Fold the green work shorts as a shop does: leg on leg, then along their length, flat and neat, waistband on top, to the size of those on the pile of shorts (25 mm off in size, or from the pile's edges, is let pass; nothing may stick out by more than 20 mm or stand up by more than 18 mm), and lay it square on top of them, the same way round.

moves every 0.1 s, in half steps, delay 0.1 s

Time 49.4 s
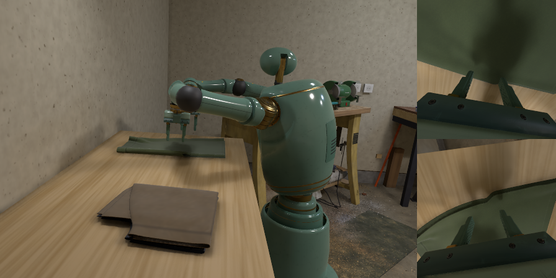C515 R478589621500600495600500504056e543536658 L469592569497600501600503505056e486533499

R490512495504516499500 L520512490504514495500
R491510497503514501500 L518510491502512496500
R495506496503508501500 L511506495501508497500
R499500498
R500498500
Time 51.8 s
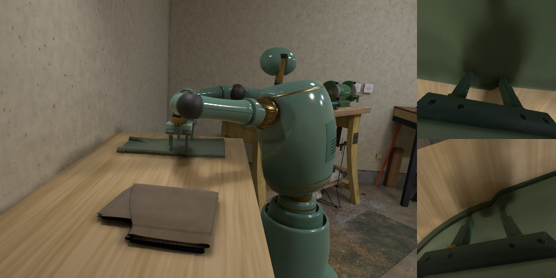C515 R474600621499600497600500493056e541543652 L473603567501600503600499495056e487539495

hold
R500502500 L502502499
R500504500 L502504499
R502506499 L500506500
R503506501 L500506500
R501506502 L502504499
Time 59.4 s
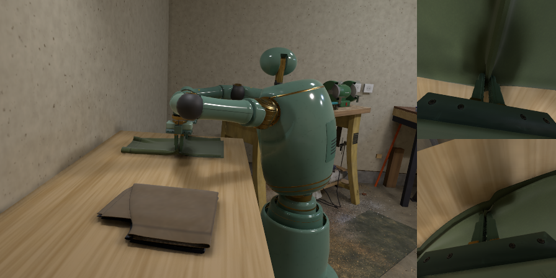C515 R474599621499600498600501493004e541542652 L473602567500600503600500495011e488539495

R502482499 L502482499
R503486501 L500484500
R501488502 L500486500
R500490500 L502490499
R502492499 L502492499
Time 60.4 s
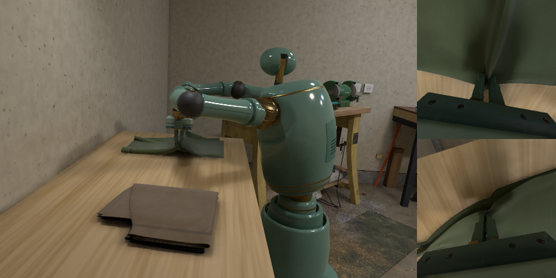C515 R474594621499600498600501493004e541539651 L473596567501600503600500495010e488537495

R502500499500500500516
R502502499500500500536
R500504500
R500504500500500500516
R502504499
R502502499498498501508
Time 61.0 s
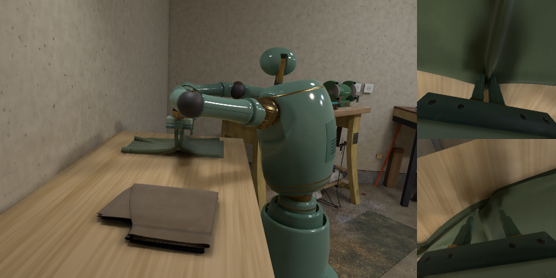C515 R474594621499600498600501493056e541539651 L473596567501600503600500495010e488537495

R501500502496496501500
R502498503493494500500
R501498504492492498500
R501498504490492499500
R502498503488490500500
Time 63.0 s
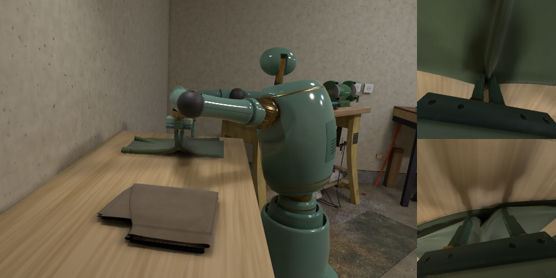C515 R474600626510592462597500525064e542549657 L473596567501600503600500495010e488537495

R502500499
hold
hold
R500500500504504499500
R499500498510510501500
R498500497514514500500
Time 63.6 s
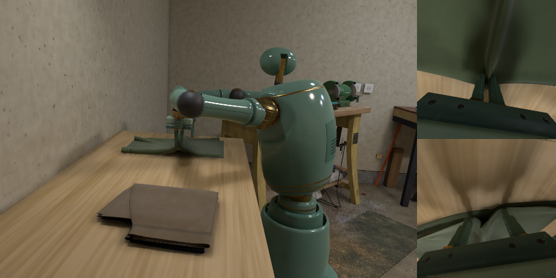C515 R474600626510592462597499524064e542549657 L473596567501600503600500495010e488537495

R498500497516516499500
R496500498517518501500
R495500496519518500500
R498502497519518500500
R498500497517518501500
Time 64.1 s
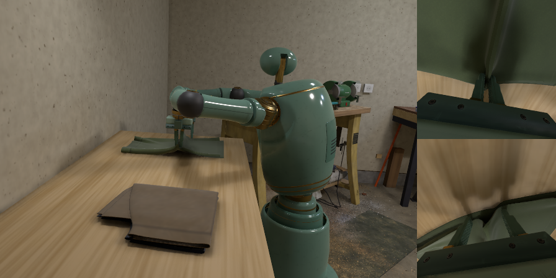C515 R473601625505597476600497509064e541547655 L473596567501600503600500495010e488537495

R499500498514514500500
R499500498512510500500
R499498498507506500500
hold
hold
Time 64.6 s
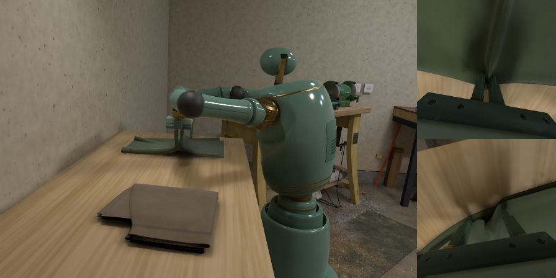C515 R473601625503599487600496496064e541545652 L473596567501600503600500495010e488537495

hold
R502502499
R502504499
R501506502
R500506500
R502506499
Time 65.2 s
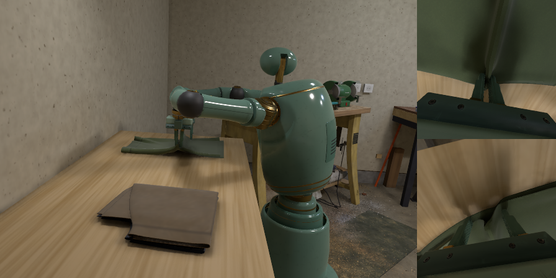C515 R473602625503599487600496496064e541546652 L473596567501600503600500495010e488537495

R502506499
R501506502
R502506499
R502506499
hold
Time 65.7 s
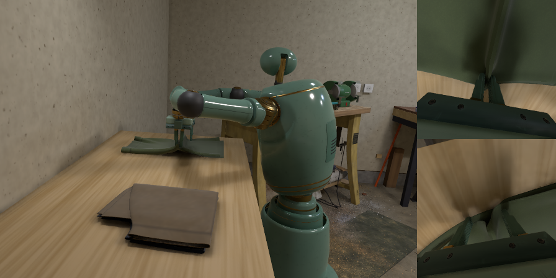C515 R473603625503599487600496496064e541546652 L473596567501600503600500495010e488537495

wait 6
R503506501500500500506
R504506499
R507506500500500500507
R509506499 L500498500
R507506500
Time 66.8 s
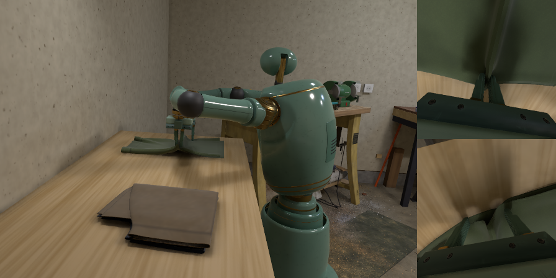C515 R473603625502599487600497496076e541546654 L473596567501600503600500495010e488537495

hold
R506506498500500500494
R507506500
R507506500501500497495
R507506500
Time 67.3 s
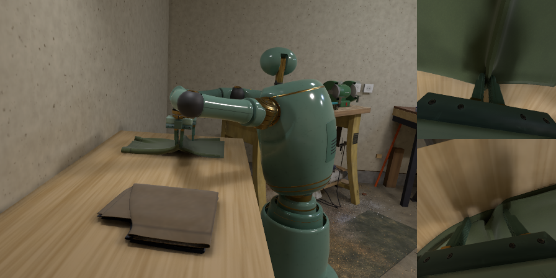C515 R474603624502599487600497496070e542546656 L473596567501600503600500495010e488537495

R507506500500500500495
R510506501
R509506499499500498495
R507506500501500497500
R507506500501500497495
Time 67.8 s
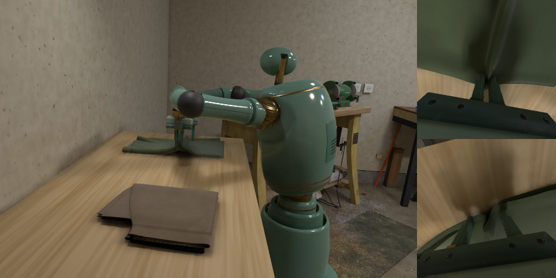C515 R476603624503599487600496496056e542546657 L473596567501600503600500495010e488537495

R509506499
R509506499499500498495
R510506501
R508506502501500497495
R509506499
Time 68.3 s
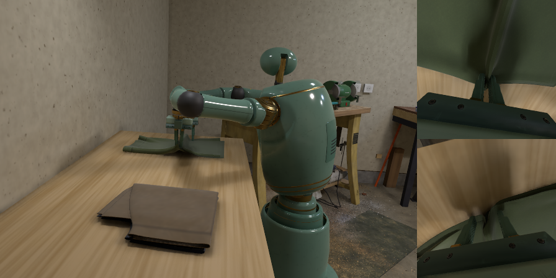C515 R477603624504599487600495496046e542546659 L473596567501600503600500495010e488537495

R509506499501500497494
R509506499
R507506500
hold
hold
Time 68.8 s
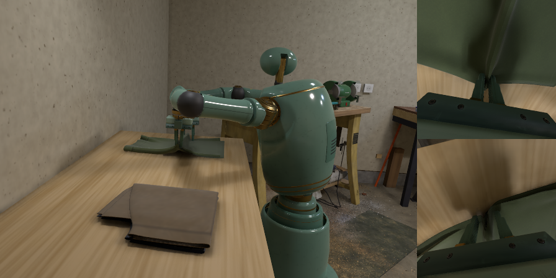C515 R479603624505599487600494496035e543545660 L473596567501600503600500495010e488537495

hold
R504508499501500497495
R507506500
R510506501499500496490
R507506500
R507506500501500497497
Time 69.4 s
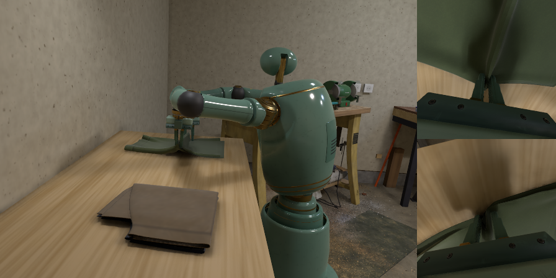C515 R480603624507599487600493496024e543545660 L473596567501600503600500495010e488537495

R509506499
R509506499499500498494
R510506501
R507506500500500500496
R507504500
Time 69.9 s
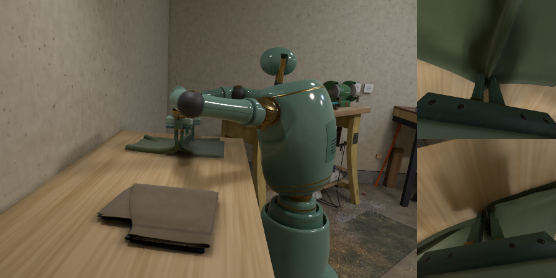C515 R481603624508599487600492495016e543545661 L473596567501600503600500495010e488537495

R506506501500498500494
R504506499499498498494
hold
hold
hold
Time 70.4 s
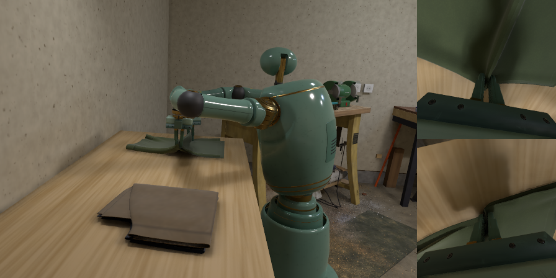C515 R482603624508599487600492496008e543545662 L473596567501600503600500495010e488537495

hold
hold
R503506501500500500500
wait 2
R500500500501500502500 L502496499
R498494501 L502494499
R496488501501502502500 L500492500
R494484499502502503500 L500490500498500501500
R494480499503502505500 L502488499
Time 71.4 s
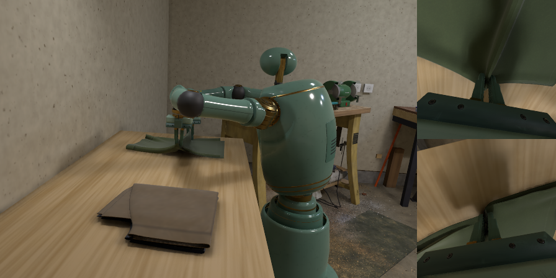C515 R481602624506599488600493495008e543544662 L473595567501600503600500495010e488537495

R493478500 L502488499
R493474500503502505500 L502486499499500503500
R492474498503502505500 L502484499
R491472501502502506500 L503480501499500503500
R493472500503500508500 L503480501499500503500
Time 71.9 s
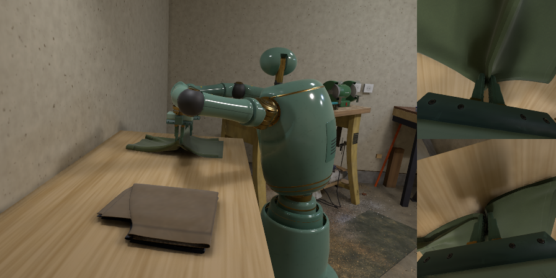C515 R479596624502599490600497493008e543540661 L473592567499600502600501495010e488535495

R493470500503500508500 L502478499501500504500
R493468500503502508500 L500474500502500506500
R494468499503502508500 L500472500500500507500
R494468499502500511500 L500470500499500506500
R494468499502500511500 L501470502499500506500
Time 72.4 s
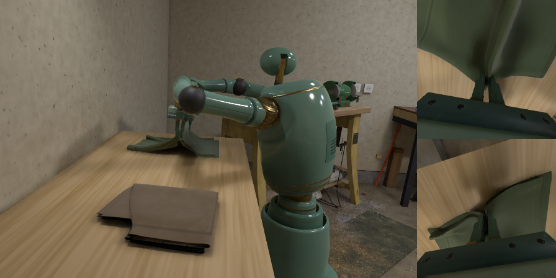C515 R477587624495600493600505492008e544536661 L473585567494600503600506495011e489533494

R496472501503500508500 L503474501500498507500
R497474502502500506500 L502476499500500507500
R497474499502500506500 L502476499501500504500
R497476499502500506500 L503478501501500504500
R497480499502500506500 L502482499
